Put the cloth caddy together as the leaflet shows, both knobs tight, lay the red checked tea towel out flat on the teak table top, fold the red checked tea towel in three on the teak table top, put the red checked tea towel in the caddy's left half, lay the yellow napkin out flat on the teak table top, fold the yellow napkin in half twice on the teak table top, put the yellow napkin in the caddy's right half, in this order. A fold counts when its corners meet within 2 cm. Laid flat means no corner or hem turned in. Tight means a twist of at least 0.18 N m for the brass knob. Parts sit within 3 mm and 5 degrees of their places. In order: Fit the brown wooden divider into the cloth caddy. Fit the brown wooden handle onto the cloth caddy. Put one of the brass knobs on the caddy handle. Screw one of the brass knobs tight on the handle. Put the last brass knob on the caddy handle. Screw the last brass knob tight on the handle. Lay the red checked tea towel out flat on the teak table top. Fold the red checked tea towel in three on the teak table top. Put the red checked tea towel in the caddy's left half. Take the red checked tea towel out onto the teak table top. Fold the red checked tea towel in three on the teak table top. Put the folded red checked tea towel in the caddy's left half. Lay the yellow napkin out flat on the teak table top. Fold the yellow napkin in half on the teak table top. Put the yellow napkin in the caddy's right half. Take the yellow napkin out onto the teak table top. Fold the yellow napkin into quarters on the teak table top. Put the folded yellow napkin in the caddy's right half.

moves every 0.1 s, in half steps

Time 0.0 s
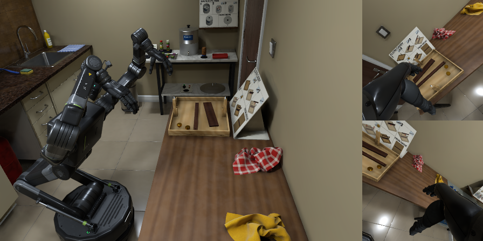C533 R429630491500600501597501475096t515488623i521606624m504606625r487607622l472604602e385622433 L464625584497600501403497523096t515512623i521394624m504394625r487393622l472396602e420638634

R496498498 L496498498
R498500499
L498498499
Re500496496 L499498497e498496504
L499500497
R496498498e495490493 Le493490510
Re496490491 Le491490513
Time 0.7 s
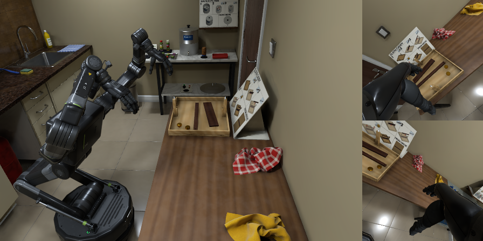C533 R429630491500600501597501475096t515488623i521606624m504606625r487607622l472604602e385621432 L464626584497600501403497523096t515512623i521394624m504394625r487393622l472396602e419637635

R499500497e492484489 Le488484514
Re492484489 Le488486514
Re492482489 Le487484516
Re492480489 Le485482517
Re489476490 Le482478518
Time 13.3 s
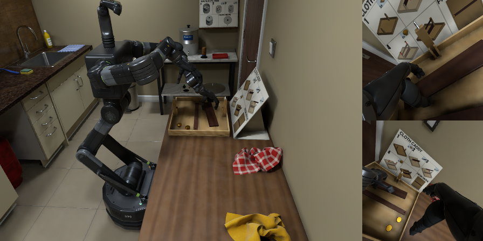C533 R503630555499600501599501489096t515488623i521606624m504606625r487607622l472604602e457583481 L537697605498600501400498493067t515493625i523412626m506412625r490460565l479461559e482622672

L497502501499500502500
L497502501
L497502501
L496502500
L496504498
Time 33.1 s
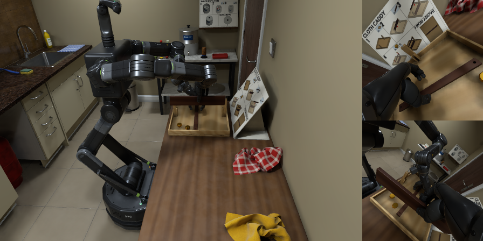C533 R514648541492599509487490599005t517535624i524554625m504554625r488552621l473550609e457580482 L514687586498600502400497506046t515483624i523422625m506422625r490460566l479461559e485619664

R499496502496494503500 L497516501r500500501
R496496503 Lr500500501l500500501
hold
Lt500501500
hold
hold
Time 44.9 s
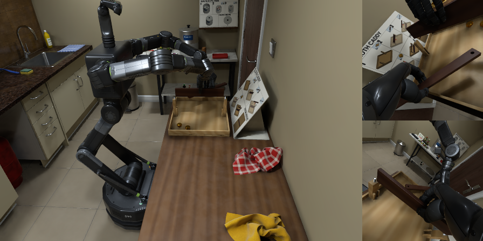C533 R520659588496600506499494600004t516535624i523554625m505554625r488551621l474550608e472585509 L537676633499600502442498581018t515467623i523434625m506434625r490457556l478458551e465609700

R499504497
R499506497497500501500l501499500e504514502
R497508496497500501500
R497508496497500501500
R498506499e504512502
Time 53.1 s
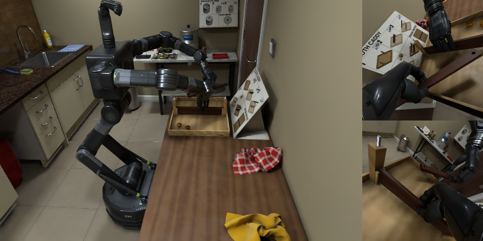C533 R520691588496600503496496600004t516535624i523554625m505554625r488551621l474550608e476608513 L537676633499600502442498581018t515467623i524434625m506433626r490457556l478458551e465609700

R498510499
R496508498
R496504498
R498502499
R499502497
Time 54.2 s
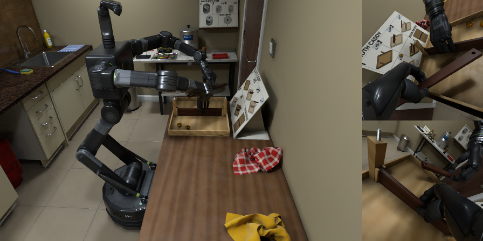C533 R520693588496600503496496600004t516535624i523554625m505554625r488551621l474550608e476610514 L537676632499600502442498581018t515467623i524434625m506433626r490457556l478458551e465609700

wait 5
R499500497
R498504499
hold
R498506499
hold
hold
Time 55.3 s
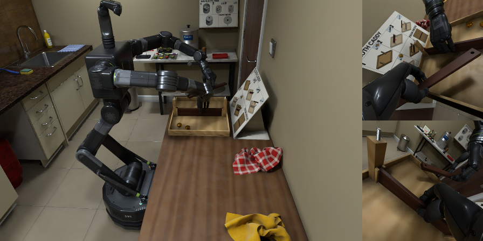C533 R520693588496600503497496600004t516535624i523554625m505553625r488551621l474550608e476610514 L537676632499600502442498581018t516467623i524434625m506434625r490457556l478458551e465609700

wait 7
R498498499
hold
hold
hold
R498496499t501528488i496480490m500496498l497501501
hold
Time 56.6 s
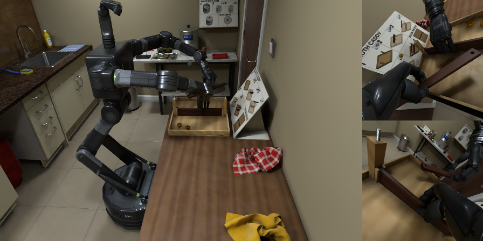C533 R520693588496600503496497600004t516535624i523554625m505553625r488551621l472551609e476610514 L537676632499600502442498581018t516467623i524434625m506434625r490457556l478458551e465609700

Rl500501500
Rl501499500
R496498498t500521492i497485493m500497498r500497499l501499500
Rt500507498i499495498m500499499r500499500l499500500
Rt500499500i501500500m500501500r500501500l499501500
Rt501499500i502501500m500501500r500501500l499502500
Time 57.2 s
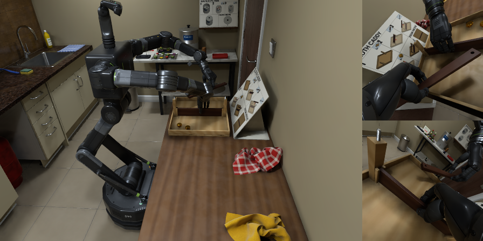C533 R520693588496600503496496600007t516533624i522555626m505554625r488551622l472551609e476610514 L537676633499600502442498581018t516467623i524434625m506434625r490457556l478458551e465609700

Rt500499500i501502500m500502500r500502500l499503500
Rt500499500i500502500m500503500r500503500l499504500
Rt500495500i500507500m500507500r500508500l499507500
Rt499489500i500512500m500512500r500516500l500515500
Rt499489500i499513500m499512500r500513500l501517500
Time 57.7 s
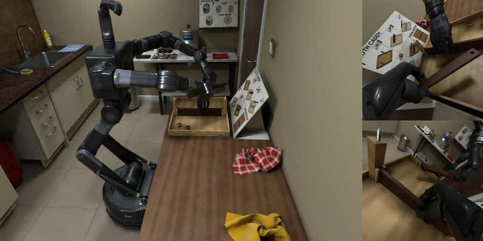C533 R520693588496600503496496600020t516528624i522563626m505562625r488560622l471560609e476610514 L537676632499600502442498581018t516467623i524434625m506434625r490457556l478458551e465609700

Rt499494500m499510500r500509500
Rr500506500l501508500
hold
hold
hold
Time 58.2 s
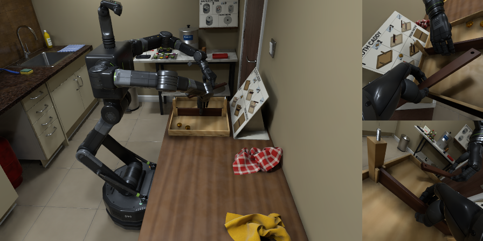C533 R520693588496600503496496600035t515522624i521572626m504572625r488572622l472574609e476610514 L537676633499600502442498581018t516467623i524434625m506434625r490457556l478458551e465609700

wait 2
R497490496t500499500i500502499m500502500r500502500l500501500
R497480496t500498500i500503499m500503500r500503500l500503500
R499462497t500496500i500504500m500504500r500504500l500504500
R498448499t500497500
R496434498t500495500i500504500m500504500r500504500l500504500
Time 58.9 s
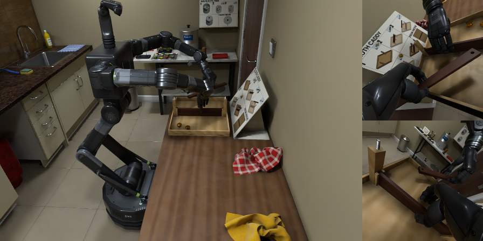C533 R520687588496600503497496600042t515519624i521575625m504575625r488576622l472578609e476605513 L537676632499600502442498581018t516467623i524434625m506434625r490457556l478458551e465609700

R494430495t500497500m500502500r500502500l500502500
R496426487t500495500i500505500m500505500r500505500l500504500
R496428478t500498500i500502500m500502500r500502500l500502500
R495432470t500495500i499505500m500505500r500505500l501503500
R494442468t500498500i499502500m500502500r500502500l500502500
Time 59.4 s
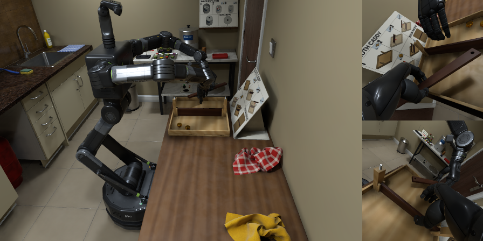C533 R520670584496600503496496600052t515514624i521580625m504580625r488581622l472582609e473594508 L537676633499600502442498581018t516467623i524434625m506434625r490457556l478458551e465609700

R495456470t500496500i500504500m500504500r500504500l500504500
R495468475
R496482487500500500500
Rl500501500 Lt502475490i498515495m499512496
hold
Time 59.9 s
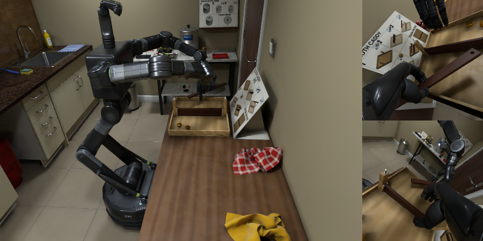C533 R519663580496600504497496600059t515510624i521584625m504584625r488584622l472587609e471590504 L537676632499600502442498581018t516467623i524434625m506434625r490457556l478458551e465609700

hold
R498498499
R499494506505502498500
R501486516513504496500e499506493
R505478530524506492500e498508490
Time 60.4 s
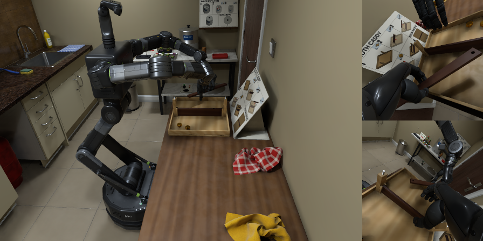C533 R520662581497600507498493600060t515510624i521584625m504584625r488585622l472587609e471590503 L537676633499600502442498581018t515467623i523434625m506434625r490457556l478458551e465609700

R510468541534510491500e497512485
R518456548542516488500e497520480
R528444546546522486500e493522474
R534440538547530484500e492526471
R545430526547540484500e489526465
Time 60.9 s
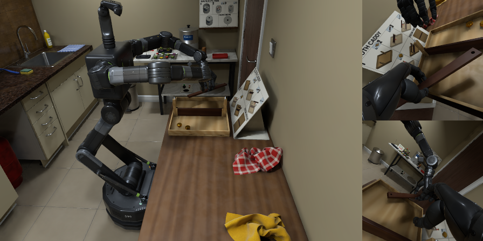C533 R526651594511591540510459591060t515510624i521584625m504584625r488585622l472587609e470594498 L537676633499600502442498581018t515467623i523434625m506434625r490457556l478458551e465609700

R551434506543546486500e486528461
R558440483537554490500
R559458461527560496500
R553472442518562505500e480532460
R539494426507560513500
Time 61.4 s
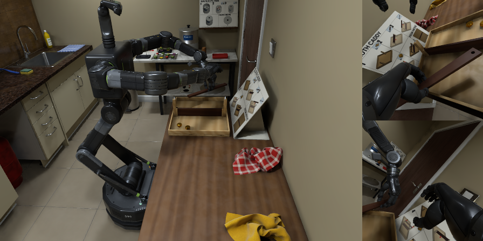C533 R542637590539576551543435563060t515510624i521584625m504584625r488585622l472587609e466601488 L537676632499600502442498581018t515467623i523434625m506434625r490457556l478458551e465609700

R518522413495556522500e477532461
R500534405485548528500e472534458
R480550404476536533500e471530460
R461554410471524534500e473522466
R443556419469514538500e472520467
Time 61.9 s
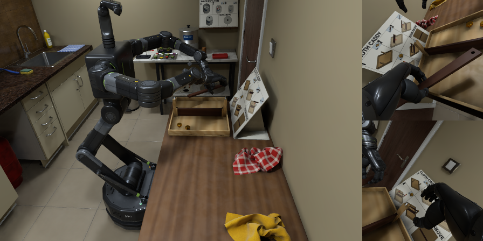C533 R541648566534591525577458548060t515510624i521584625m504584625r488585622l472587609e459608478 L537676632499600502442498581018t515467623i523434625m506434625r490457556l478458551e465609700

R431546430469504538500e475514471
R427538442473496535500e477512475
R427532453478492534500e480510478
R437520465483492527500
R450514474487492520500e488504489
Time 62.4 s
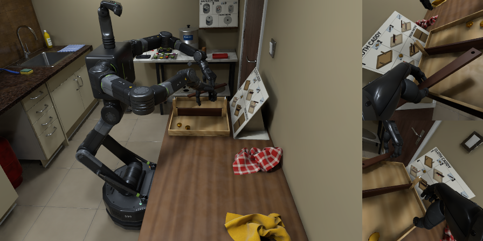C533 R523658551506600505583493555060t515510624i521584625m504584625r488585622l472587609e453611471 L537676632499600502442498581018t515467623i523434625m506434625r490457556l478458551e465609700

R466508482491492513500
R480504492495496509500
hold
hold
Lm500513495
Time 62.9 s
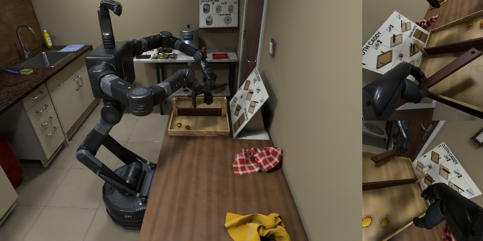C533 R518660549499600501582501558060t515510624i521584625m504584625r488585622l472587609e452611470 L537676632499600502442498581018t515467623i523434625m506434625r490457556l478458551e465609700

hold
L496496498
L495490493500502500500
L491482486500506500500
L490472477500510500500
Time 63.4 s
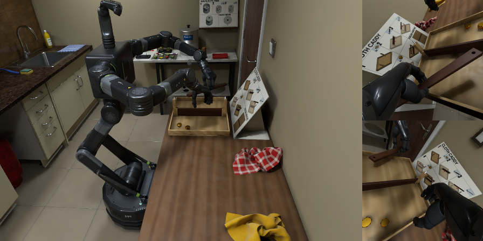C533 R519660549499600501582501558060t515510624i521584625m504584625r488585622l472587609e452611470 L536675631498600502444498583018t515467623i524434625m507434625r490457556l478458551e465609700

L486466470501512498500
L484460462501514498500
L481460459502516501500
L480462456502518501500
L478466455500518500500
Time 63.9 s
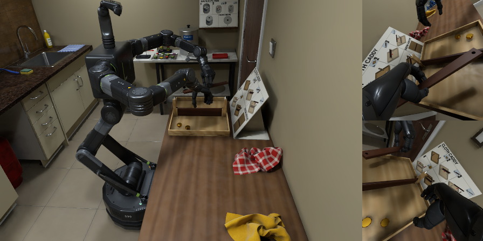C533 R519660549499600501582501558060t515510624i521584625m504584625r488585622l472587609e452611471 L532666621499600503455497589018t515467623i524434625m507434625r490457556l478458551e467606697

L478472455500520500500
L478478452498522499500e517492480
L475482449498526499500
L471484447498528499500
L471486447498528499500
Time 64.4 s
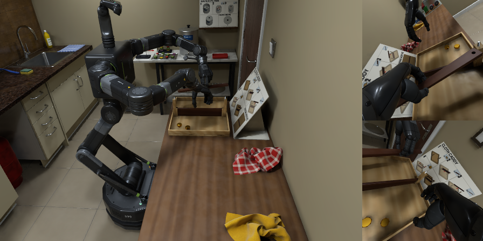C533 R518660549499600501582501558060t515510624i521584625m504584625r488585622l472587609e452611471 L527661609500600502475498597018t515467623i524434625m507434625r490457556l478458551e472605692

L473484448497528501500
R498496499 L474486450497526501500
L475488449497526501500e520498470
L478490448496526498500
L483494446498526499500
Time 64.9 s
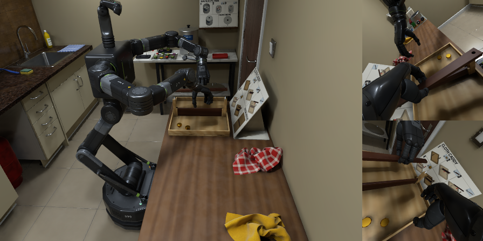C533 R519659549499600501582501558060t515510624i521584625m504584625r488585622l472587609e452611471 L521659595501600500498500600018t515467623i524434625m507434625r490457556l478458551e477605685

L487504448498520499500
L492510455498514499500
L493512467498510499500
L496510478500506500500
L497506489500504500500
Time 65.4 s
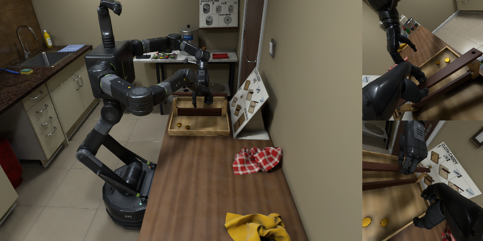C533 R519659549499600501582501558060t515510624i521584625m504584625r488585622l472587609e452611471 L519662586501600499508501600018t515467623i524434625m507434625r490457556l478458551e481608677

hold
hold
Lt504475490m499513494
hold
hold
hold
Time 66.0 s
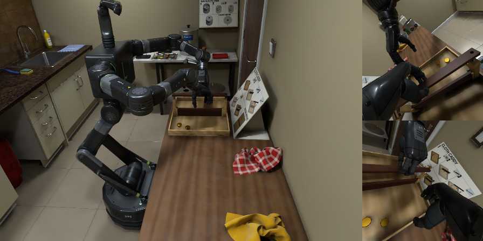C533 R519659549499600501582501558060t515510624i521584625m504584625r488585622l472587609e452611470 L519662586501600499509501600018t516467623i523434625m507434625r490457556l478458551e482608676

hold
hold
L499498502501500498500
hold
L499500502503500499500
L497500501503500499500
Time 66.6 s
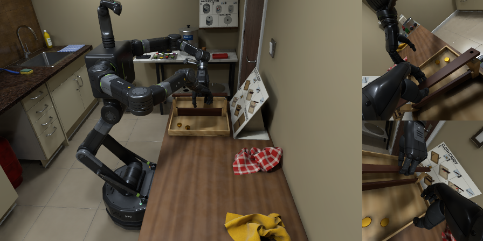C533 R519659549499600501582501558060t515510624i521584625m504584625r488585622l472587609e452611470 L520662586501600500509500600018t516467623i523434625m507434625r490457556l478458551e482608676

L497500501504500497500
L497500501504500497500
L497500501
L497502501
hold
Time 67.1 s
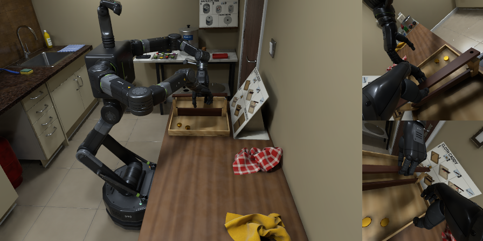C533 R519659549499600501582501558060t515510624i521584625m504584625r488585622l472587609e452611470 L520663586503600502509498600018t516467623i523434625m507434625r490457556l478458551e482608676

L497502501
L500502500
L500502500
hold
L497500501
